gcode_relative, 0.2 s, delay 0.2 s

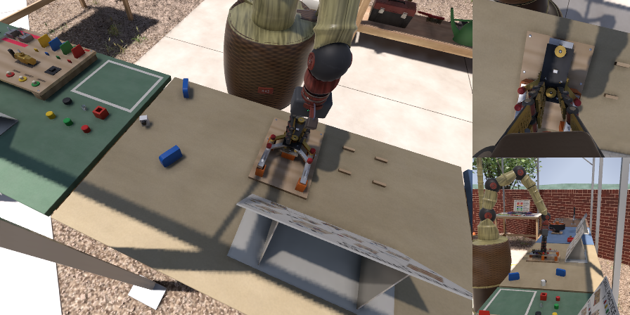R 481 86 939, -8 0 -100, 7 100 0, 26. Base. Camera 950 -89 1501, -55 -1 -83, -7 100 4

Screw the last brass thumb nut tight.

G91 G1 X-1.4 Y0.8 Z1.3 A0.2 B-2.4 C0.0 S9.6
